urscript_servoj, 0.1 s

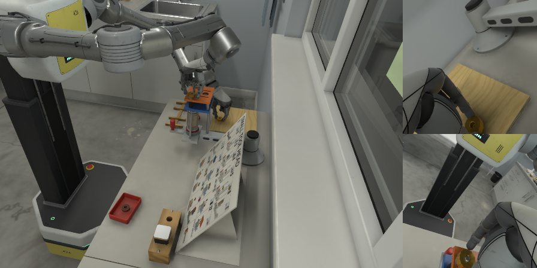R joints 92 36 -77 78 134 -95 -99, 595 -47 289, -1 0 -100, -94 33 1, 19, tips 15 26 134, 16 76 136, 6 47 80, -11 43 71. L joints 46 49 -69 95 33 -46 52, 690 203 29, 0 0 -100, -94 34 0, 12, tips 15 -30 134, 17 -68 135, 7 -49 67, -11 -47 60. Torso joints 727. Base. Camera 779 -954 816, -12 78 -61, 98 19 5
servoj([1.5979, 0.6236, -1.3483, 1.3662, 2.3412, -1.6506, -1.7316]) # right
rq_move(209) # right
set_thumb([0.015, 0.026, 0.134]) # right
set_index([0.016, 0.076, 0.136]) # right
set_middle([0.006, 0.047, 0.080]) # right
set_ring([-0.011, 0.043, 0.071]) # right
servoj([0.7983, 0.8511, -1.2129, 1.6596, 0.5714, -0.7987, 0.9054]) # left
rq_move(226) # left
set_thumb([0.015, -0.030, 0.134]) # left
set_index([0.017, -0.068, 0.135]) # left
set_middle([0.007, -0.049, 0.067]) # left
set_ring([-0.011, -0.047, 0.060]) # left
set_torso([0.727])
set_base([0.000, 0.000, 0.0000])

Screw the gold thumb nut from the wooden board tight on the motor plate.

servoj([1.6001, 0.6223, -1.3494, 1.3674, 2.3365, -1.6511, -1.7278]) # right
rq_move(216) # right
set_thumb([0.015, 0.029, 0.134]) # right
set_index([0.016, 0.072, 0.136]) # right
set_ring([-0.011, 0.044, 0.070]) # right
servoj([0.7983, 0.8511, -1.2130, 1.6592, 0.5723, -0.7980, 0.9049]) # left
rq_move(255) # left
set_thumb([0.012, -0.045, 0.130]) # left
set_index([0.019, -0.054, 0.131]) # left
set_middle([0.007, -0.048, 0.068]) # left
set_base([0.000, 0.000, 0.0006])
